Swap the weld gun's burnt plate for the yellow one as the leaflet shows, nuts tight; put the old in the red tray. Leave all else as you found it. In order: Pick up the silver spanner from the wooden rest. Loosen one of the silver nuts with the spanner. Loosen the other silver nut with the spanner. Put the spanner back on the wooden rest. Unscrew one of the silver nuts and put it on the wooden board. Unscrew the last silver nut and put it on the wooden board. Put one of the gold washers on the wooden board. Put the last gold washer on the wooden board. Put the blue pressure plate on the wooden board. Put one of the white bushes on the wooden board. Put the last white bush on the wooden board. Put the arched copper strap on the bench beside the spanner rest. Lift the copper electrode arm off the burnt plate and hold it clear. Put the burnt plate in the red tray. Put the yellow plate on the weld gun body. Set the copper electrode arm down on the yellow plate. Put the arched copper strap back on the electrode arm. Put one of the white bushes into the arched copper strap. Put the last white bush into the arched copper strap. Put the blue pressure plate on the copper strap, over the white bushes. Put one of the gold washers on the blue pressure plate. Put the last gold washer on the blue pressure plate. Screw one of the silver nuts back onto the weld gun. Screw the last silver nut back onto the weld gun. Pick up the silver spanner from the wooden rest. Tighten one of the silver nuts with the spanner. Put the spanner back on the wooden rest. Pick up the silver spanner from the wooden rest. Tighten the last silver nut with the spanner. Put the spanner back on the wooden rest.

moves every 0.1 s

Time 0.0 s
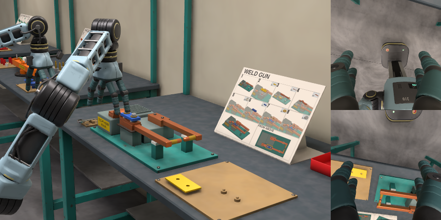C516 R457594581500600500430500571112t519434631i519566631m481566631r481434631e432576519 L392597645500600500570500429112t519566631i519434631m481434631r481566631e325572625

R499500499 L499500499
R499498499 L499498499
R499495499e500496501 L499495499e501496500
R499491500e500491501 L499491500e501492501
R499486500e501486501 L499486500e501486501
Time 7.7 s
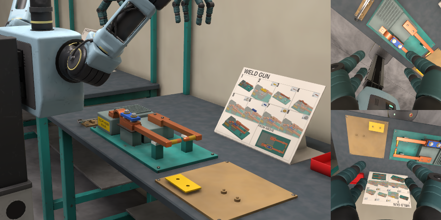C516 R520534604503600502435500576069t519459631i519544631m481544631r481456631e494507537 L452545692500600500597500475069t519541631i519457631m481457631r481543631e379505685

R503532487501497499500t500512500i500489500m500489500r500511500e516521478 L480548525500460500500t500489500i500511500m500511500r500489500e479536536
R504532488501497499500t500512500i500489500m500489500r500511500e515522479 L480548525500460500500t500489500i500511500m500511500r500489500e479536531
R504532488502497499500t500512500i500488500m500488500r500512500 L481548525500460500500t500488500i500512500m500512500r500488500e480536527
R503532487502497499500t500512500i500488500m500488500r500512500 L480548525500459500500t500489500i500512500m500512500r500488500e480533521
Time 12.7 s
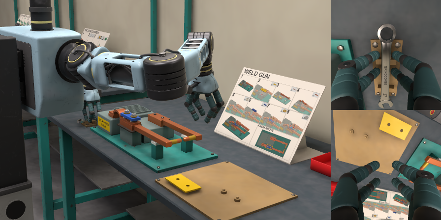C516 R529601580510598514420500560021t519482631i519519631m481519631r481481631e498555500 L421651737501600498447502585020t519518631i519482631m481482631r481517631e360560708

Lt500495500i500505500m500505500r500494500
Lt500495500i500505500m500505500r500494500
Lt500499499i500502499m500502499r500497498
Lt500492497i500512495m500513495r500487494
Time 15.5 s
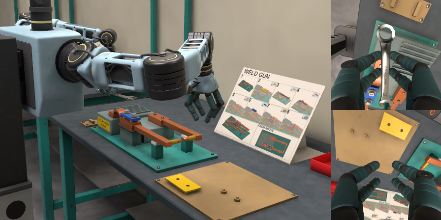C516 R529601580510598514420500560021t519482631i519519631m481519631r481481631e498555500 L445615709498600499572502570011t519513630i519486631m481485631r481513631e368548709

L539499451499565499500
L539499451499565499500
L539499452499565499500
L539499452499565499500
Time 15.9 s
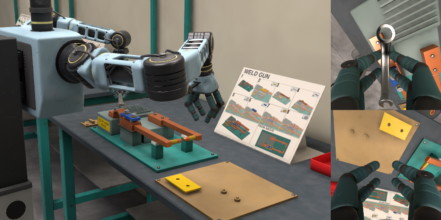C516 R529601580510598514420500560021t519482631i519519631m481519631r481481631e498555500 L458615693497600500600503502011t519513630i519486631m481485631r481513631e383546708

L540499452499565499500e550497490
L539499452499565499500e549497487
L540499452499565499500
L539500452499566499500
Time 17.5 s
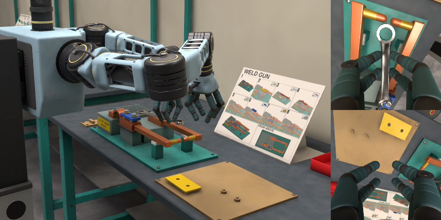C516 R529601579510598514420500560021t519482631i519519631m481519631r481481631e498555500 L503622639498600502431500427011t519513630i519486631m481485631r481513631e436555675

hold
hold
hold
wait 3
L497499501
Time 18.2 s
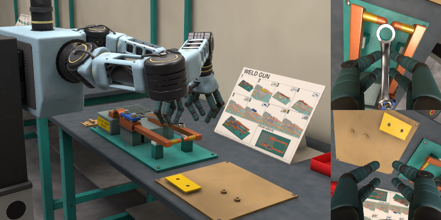C516 R529601579510598514420500560021t519482631i519519631m481519631r481481631e498555500 L504624639499600502431501427011t519513630i519486631m481485631r481513631e437557674

hold
hold
hold
hold
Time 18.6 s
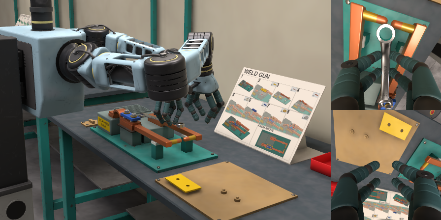C516 R529601579510598514420500560021t519482631i519519631m481519631r481481631e498555500 L503624639499600502432501427011t519513630i519486631m481485631r481513631e436556674

L493501504
L488502507
L484502509e491496514
L483501509e492496513
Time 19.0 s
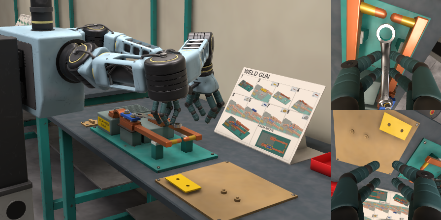C516 R529601579510598514420500560021t519482631i519519631m481519631r481481631e498555500 L500625641499600502431501427011t519513630i519486631m481485631r481513631e435556677

L484500507e493496511
L487499506
L492499508500498501500
L497499510500496501500
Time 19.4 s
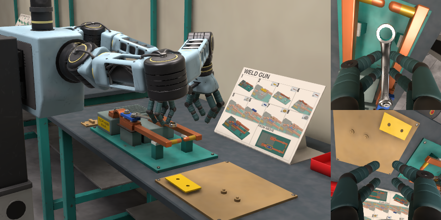C516 R529601579510598514420500560021t519482631i519519631m481519631r481481631e498555500 L497625644499600502432501426011t519513630i519486631m481486631r481513631e432555681

L503499513500493501500
L508499517500489500500
L511499523501482500500
L513499530501474500500
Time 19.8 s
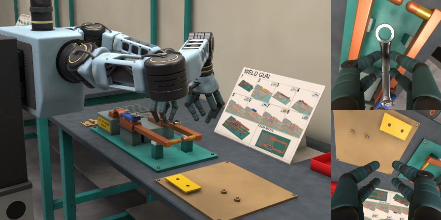C516 R529601579510598514420499560021t519482631i519519631m481519631r481481631e498555500 L500625649499600501444500417011t519513630i519486631m481486631r481514631e432555681

L513499538501466500500
L511499545501461500500
L506499549501457500500
L501499551501456500500
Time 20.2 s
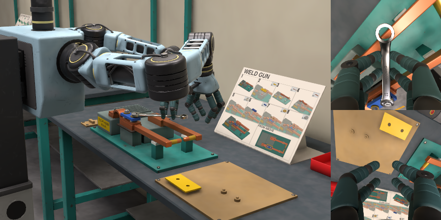C516 R529601579510598514420500560021t519482631i519519631m481519631r481481631e498555500 L504625663498600501486500401011t519513630i519486631m481486631r481514631e432556681

L494499551501455500500
L489498550501455500500
L483499548500455500500
L478499546500456500500
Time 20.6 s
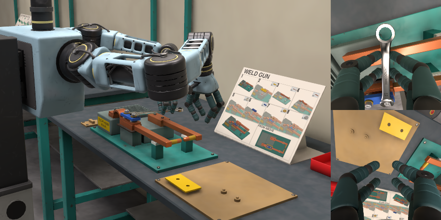C516 R529601580510598514420500560021t519482631i519519631m481519631r481481631e498555500 L501625679498600500537501407011t519513630i519486631m481486631r481513631e428557686

L472499542500456500500
L468498539501456500500
L463498534501456500500e467492526
L461499530500457500500e464492525
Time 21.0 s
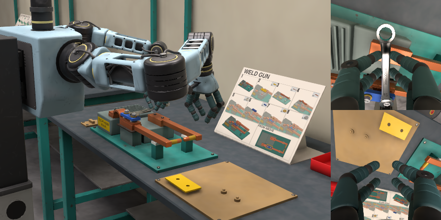C516 R529601580510598514420499560021t519482631i519519631m481519631r481481631e498555500 L491624692499600499577501437011t519513630i519486631m481486631r481513631e418555695

L461499523500461501500e466492521
L466499517500467501500e472494516
L478499509500479501500
L489499505500491501500
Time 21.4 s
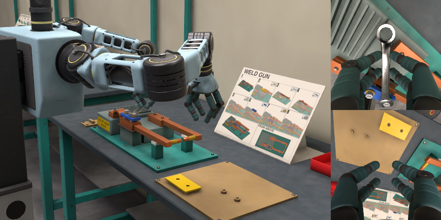C516 R529601580510598514420500560021t519482631i519519631m481519631r481481631e498556500 L481624697499600499594501467010t519513630i519487631m481486631r481513631e408553702

L497499506
L500499510
L500499514
L500498516
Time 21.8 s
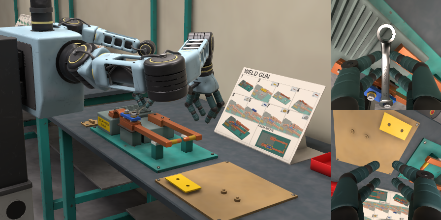C516 R529601579510598514420500560021t519482631i519519631m481519631r481481631e498556500 L482624701498600499594502467010t519513630i519487631m481486631r481513631e407553702

L499491514
L502485508500502499500
L514483497500512499500
L527487487500526500500t500485493i500527484r500471483
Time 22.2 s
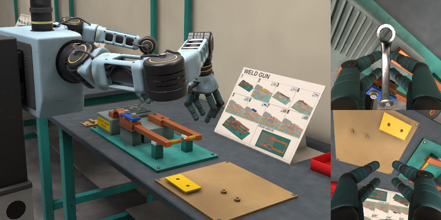C516 R529601580510598514420500560021t519482631i519519631m481519631r481481631e498556500 L484620703498600499592501460011t519513630i519487631m481486631r481513631e408552702

L533492482500543500500
L533497482500555500500
L530502483500558500500
L528506483500553500500
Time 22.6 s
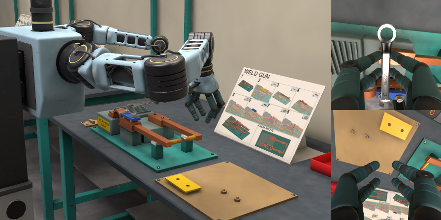C516 R529601579510598514420500560021t519482631i519519631m481519631r481481631e498556500 L496620697497600500554501416010t519514631i519487630m481486631r481513631e419554694

L524510485500538500500
L521512487500523499500
L513509491
L506505496
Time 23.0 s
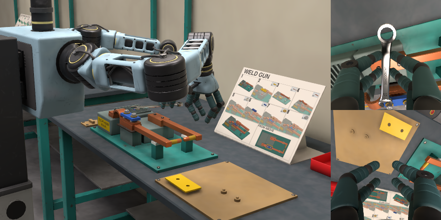C516 R529601579510598514420500560021t519482631i519519631m481519631r481481631e498556500 L502623693497600500529501404010t519514631i519487630m481486631r481513631e427558687

hold
hold
hold
hold
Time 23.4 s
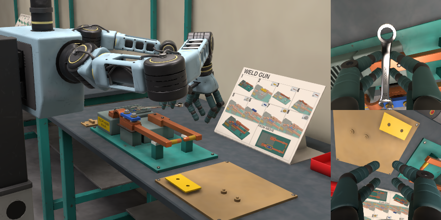C516 R529601580510598514420500560021t519482631i519519631m481519631r481481631e498556500 L503624693498600500529501404010t519514631i519487630m481486631r481513631e428558687

L493500496498500500500
L488502493497500500500
L484502492
L483500492
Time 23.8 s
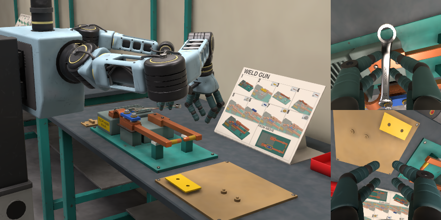C516 R529601579510598514420499560021t519482631i519519631m481519631r481481631e498556500 L500625691498600498529499404010t519514631i519487630m481486631r481513631e425558689

L485499493
L486499493
L488499497499498501500
L489499502499496500500
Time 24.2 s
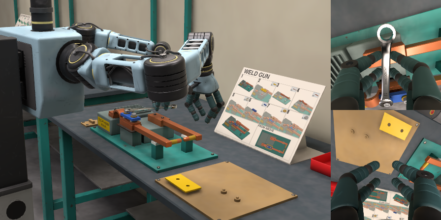C516 R529601579510598514420499560021t519482631i519519631m481519631r481481631e498556500 L496625689498600498530499405011t519514630i519487630m481486631r481514631e421557693

L490499508500494500500
L489499515500491500500
L486499520500484501500
L481499525500477501500e487495509
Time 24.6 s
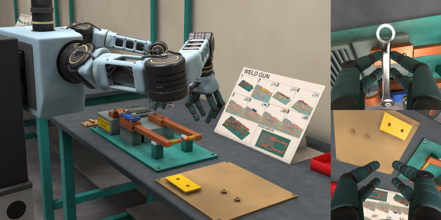C516 R530601579510598514420499560021t519482631i519519631m481519631r481481631e498556500 L493625694498600498543499410011t519513630i519487630m481487630r481514631e418556696

L474499530500469500500
L468499533500463500500
L461499532500459500500
L457499528500457501500
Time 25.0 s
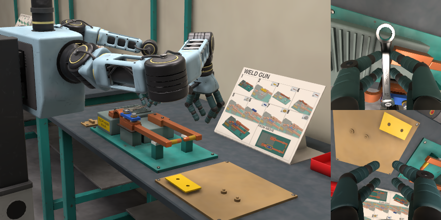C516 R529601580510598514420500560021t519482631i519519631m481519631r481481631e498556500 L484625705500600497576498435011t519513630i519487630m481487630r481514631e409554701

L454499522500456501500
L452499517499456501500
L451499512499456500500
L450499507499457500500
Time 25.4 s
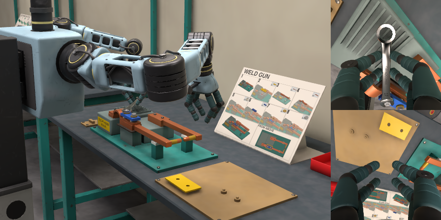C516 R529601580510598514420500560021t519482631i519519631m481519631r481481631e498556500 L469625711502600497598498481010t519514630i519487630m481487630r481514631e394553707

L450499500499457501500i500526486
L451499495499457501500
L452500489499457501500
L454499483500457501500r500469482e458497500
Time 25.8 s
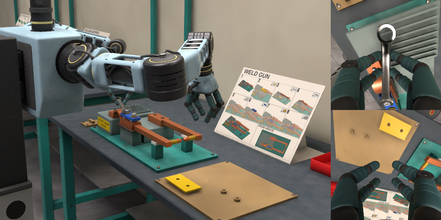C516 R529601580510598514420500560021t519482631i519519631m481519631r481481631e498556500 L453625709503600498595498530011t519514630i519487630m481487630r481514631e378553710

L456499478500457501500
L459499474499458501500
L466500473499462500500
L473499475499468500500
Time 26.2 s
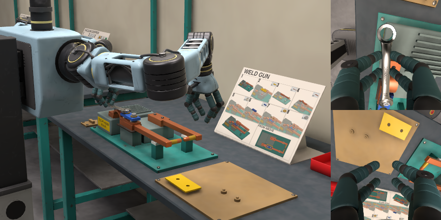C516 R529601580510598514420500560021t519482631i519519631m481519631r481481631e498555500 L440625701504600500572497570011t519514630i519487630m481487630r481514631e364553709

L484499483499480501500
R498500501 L492499492
R493501509 L493499501
R486502521 L490500504
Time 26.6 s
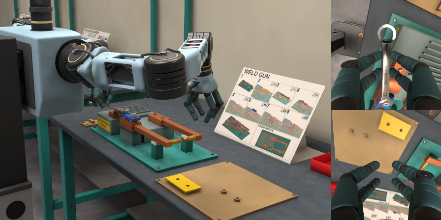C516 R528601581510598514420500560021t519482631i519519631m481519631r481481631e498555500 L437624698502600500562499578011t519514630i519487630m481486630r481513631e361553708

R475504537e519479524 L486500506
R466506550e526473540 L484498507
R460508560e529467552 L486491506
R457509565e528465562 L489484507
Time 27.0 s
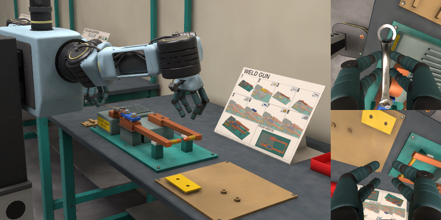C516 R518603598511599513420501560021t519482631i519519631m481519631r481481631e506546511 L432623701503600500562499578011t519514630i519487630m481486630r481513631e356554707

R456509566e524468570 L490478518500494500500
R456509565e518473575 L488477532500485500500
R455509565e512479578 L486482544500469500500
R455509566e505484581 L484489550500454500500
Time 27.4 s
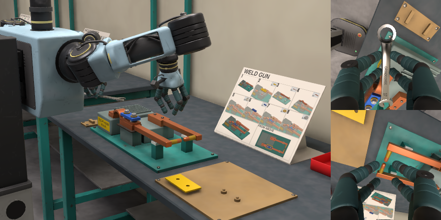C516 R505607619511599513420501560021t519482631i519519631m481519631r481481631e513536536 L429617711503600500544499590011t519514630i519487630m481486630r481513631e351554705

R455509567e498489582 L484495552500444500500
R456509567 L484500552500440500500
R456509566 L485510551501439500500
R456509565 L486522547501442500500
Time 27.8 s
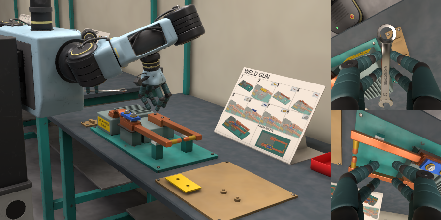C516 R490610642511599513420501560021t519482631i519519631m481519631r481481631e511533563 L424618729502600501478500598011t519514630i519487630m481486630r481513631e350555704

R457509564 L489541535501456500500
R459509561 L492557522501471500500e513506504
R465510551 L496562510e515506506
R473511539 L498557502
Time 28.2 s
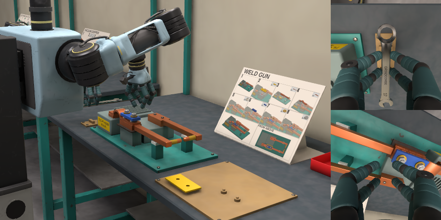C516 R478613662510599513420501560021t519482631i519519631m481519631r481481631e503536585 L421636737501600501447499585011t519514630i519487630m481486630r481513631e353557706

R484508523 L499538498
R492504510
hold
hold
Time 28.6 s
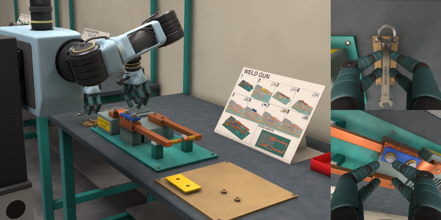C516 R475615666510599514420500560021t519482631i519519631m481519631r481481631e499538591 L421643737501600502447499585011t519514630i519487630m481486630r481513631e356558707

hold
hold
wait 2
R501499498 L502498497
hold
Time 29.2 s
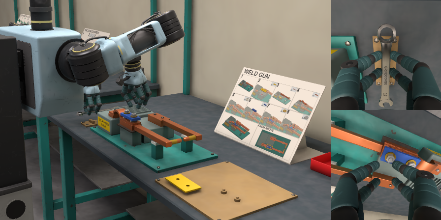C516 R475615666510598514420500560021t519482631i519519631m481519631r481481631e499539591 L421643737501600502447499585011t519514630i519487630m481486630r481513631e356558707

hold
hold
hold
R496504504 L500507498
R493508509 L500514498
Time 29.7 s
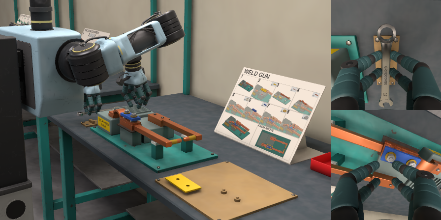C516 R475615667510598514420500560021t519482631i519519631m481519631r481481631e499539591 L422644737501600502447499585011t519514630i519487630m481486630r481513631e356558707

R493508509 L500514498
L499508499
hold
R499500498
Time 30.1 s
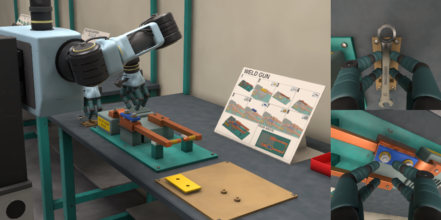C516 R473617669510599514420500560021t519482631i519519631m481519631r481481631e497540594 L422648737501600502447499585011t519514630i519487630m481486630r481513631e357559707

hold
hold
R501507499500501500500 L500503499501500500500
R502513499 L499508498502500500500i500525487
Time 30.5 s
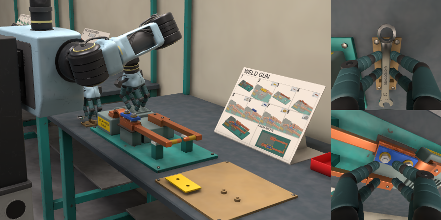C516 R473618669510598514420500560021t519482631i519519631m481519631r481481631e497541594 L422648737501600502447499585011t519514630i519487630m481486630r481513631e357559707

R502517499 L499510498
R501515499t500504500i500496500m500496500r500504500 L499509498t500488495i500519491m500521490r500476487
R500510498t500503499i500495498m500495498r500505498 L500505499501500500500t500496499i500507498m500507498r500491497
Rt500503500i500496500m500496500r500504500 Lt500501500i500499500m500499500r500501500
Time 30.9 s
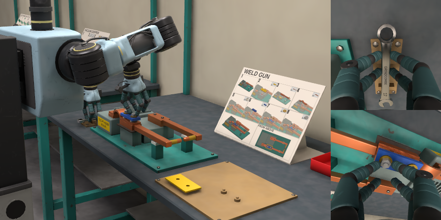C516 R474623669510599514420500561017t519484631i519517631m481516631r481484631e497543595 L421651737501600504447497585011t519514630i519486630m481486631r481514631e358560708

Ri500496499m500496499r500504499 Lt500503500i500497500m500497500r500503500
Rt500505499i500492498m500493498r500507498 Lt500505500i500496500m500496500r500505500
Rt500507497i500489496m500491496r500509496 Lt500507500i500493500m500494499r500508499
Rt500504499i500494498m500497499r500503499 Lt500505500m500495500r500506500
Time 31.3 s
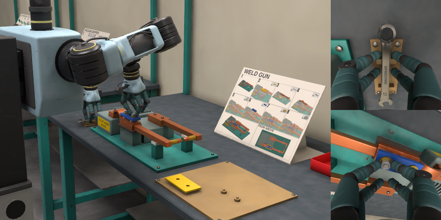C516 R474623669510598514420500561015t519485631i519516631m481510629r481490629e497543595 L421651737501600504447497585021t519519631i519482631m481481631r481519631e359560708

Rt500502499i500496498m500501500r500499500 Li500496500
R500499499500496500500 Lr500501500
R497499501500475500500
R494499502500451500500
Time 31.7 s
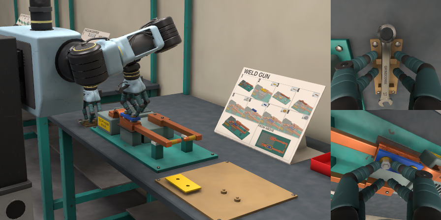C516 R473623669509599514416500555016t519484631i519516630m481510629r481490629e497544595 L421651737501600504447497585028t519522631i519478631m481478631r481522631e359560708

R491500501500433500500
R490500500501425500500t500504499i500495499m500499500r500501500 L500498498
R490500497501423500500t500505499i500495499m500498500r500502500 L500492498
R490500495501422500500t500505498i500493498m500497499r500503499 L499483498t500507500i500493500m500493500r500506500
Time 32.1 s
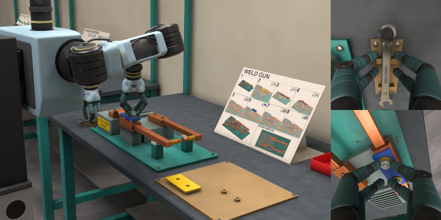C516 R470623670496599517402500478013t519485630i519514630m481510629r481490629e501549592 L422651737501600504447497585028t519522631i519478631m481478631r481522631e358560707

R491500493501422500500t500506498i500492498m500496499r500504499 L499469498t500511500i500489500m500489500r500511500
R492500491500422500500t500506498i500491497m500495498r500504498 L500457499
R494500490500422500500t500507497i500491496r500504498 L500449499
R496500489500422500500t500508497i500489496m500495498r500505498 L500445499
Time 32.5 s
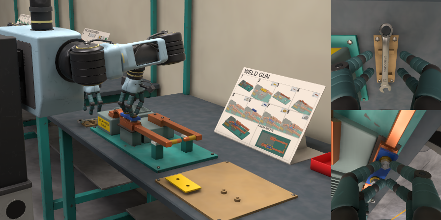C516 R467623668485599507456500410012t519485630i519514630m481507628r481493628e501554593 L421639737501600504447497585048t519532631i519468631m481468631r481532631e354558706

R498500488501422500500 L500449498
R500500488501422501500 L500457498
R502500488500422500500 L500472498
R504500489500422500500
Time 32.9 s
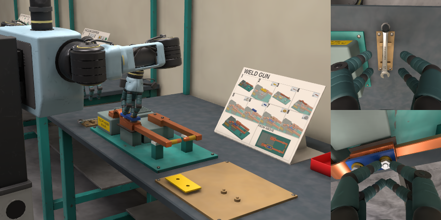C516 R467623664484599493542500409012t519485630i519514630m481506628r481494628e499557596 L421624737501600504447497585049t519533631i519468631m481468631r481533631e351556705

R506500491500422500500
R508500492500422500500
R509500494500422500500
R509500497500422500500
